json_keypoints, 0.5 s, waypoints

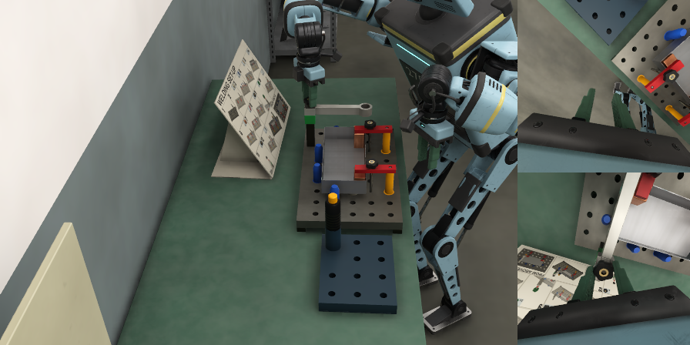R 478 -65 200, 1 1 -100, 1 100 1, 32. L 391 399 237, 1 0 -100, 0 -100 0, 31. Base. Camera 1217 1446 1165, -28 -76 -59, -92 39 -7
{"right": {"points": [476.3, -65.9, 320.2, 477.5, -91.4, 200.1, 478.0, -38.9, 200.4]}, "left": {"points": [390.4, 399.0, 356.8, 391.1, 373.6, 236.8, 391.2, 425.0, 236.9]}, "base": [0.0, 0.0, 0.000]}

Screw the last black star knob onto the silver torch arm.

{"right": {"points": [476.2, -65.7, 321.2, 459.8, -75.5, 200.9, 495.6, -54.7, 201.4]}, "left": {"points": [390.5, 398.9, 356.8, 391.2, 373.5, 236.7, 391.3, 425.0, 236.9]}}
